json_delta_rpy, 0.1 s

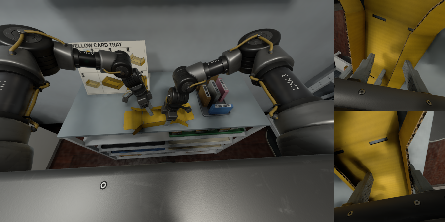R 420 -12 16, 0 26 -96, -100 -8 -2, 66. L 463 69 45, -27 -31 -91, 94 11 -32, 57. Base. Head -3 58. Camera 116 -4 584, 53 -3 -85, -5 -100 0

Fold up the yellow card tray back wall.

{}
